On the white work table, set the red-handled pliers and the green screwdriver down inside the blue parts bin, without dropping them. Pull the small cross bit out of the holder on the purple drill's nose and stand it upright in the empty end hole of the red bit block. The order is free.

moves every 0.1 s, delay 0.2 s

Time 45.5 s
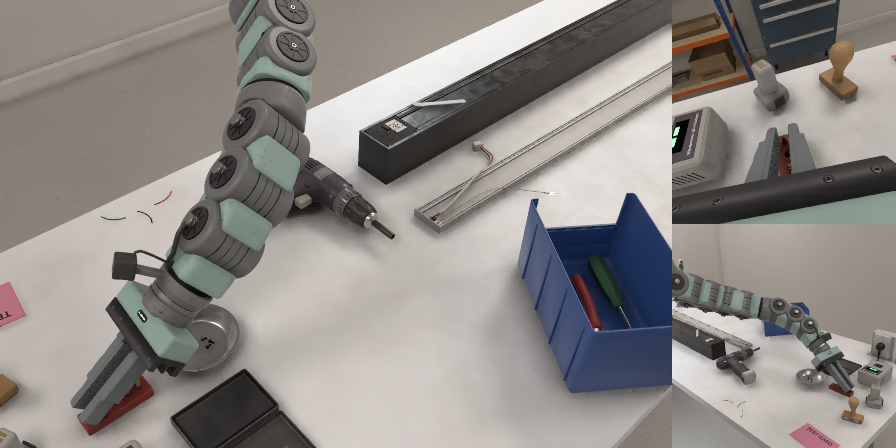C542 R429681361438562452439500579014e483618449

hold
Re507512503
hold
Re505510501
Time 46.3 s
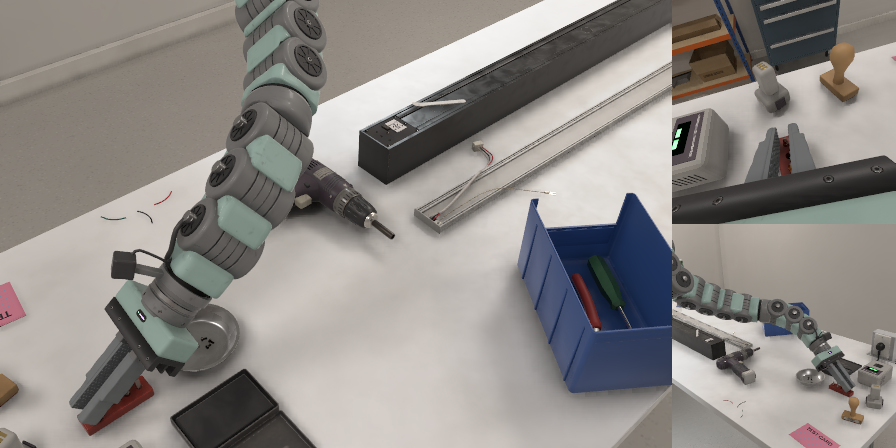C542 R429681361438562452439500580014e486622449

hold
R500497500500500500536
R501488501501500499500
R503478502502501498500
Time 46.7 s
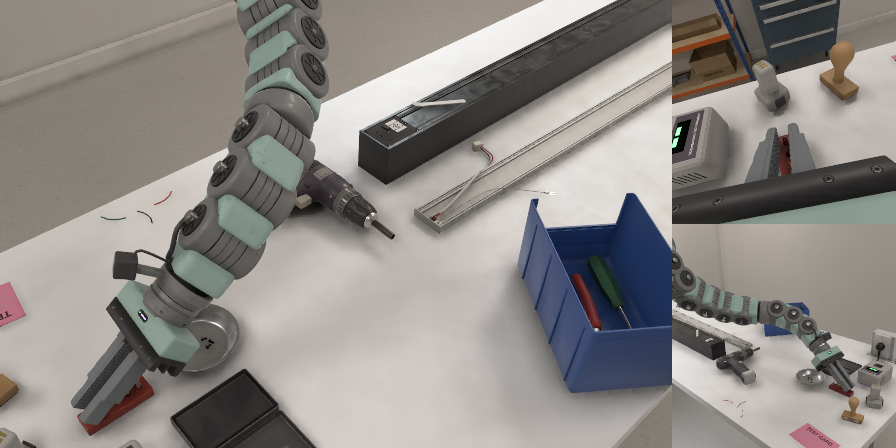C542 R429681361438562452439500579014e486625450

R505472502503502497500
R505471502505502497500
R506470503507503497500
R508471503507504496500
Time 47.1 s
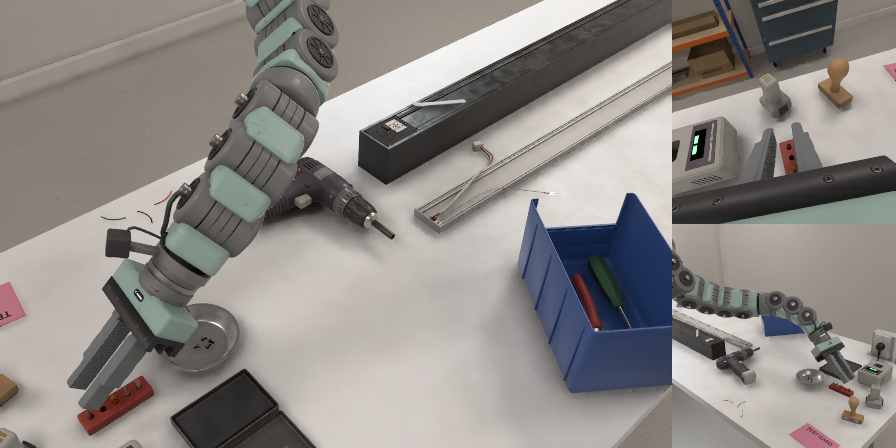C542 R430671362440566455440500580027e489619449

R509472504506503495500
R509474505505500494500
R508478508503498494500
R506481508500497495500
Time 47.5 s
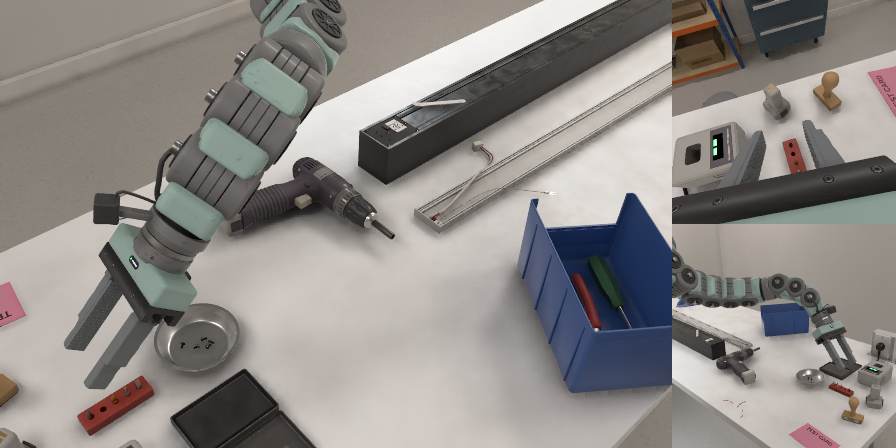C542 R434660364443573462442497582050e492609445

R503490507499498497500
R500496503
Re499510498
hold
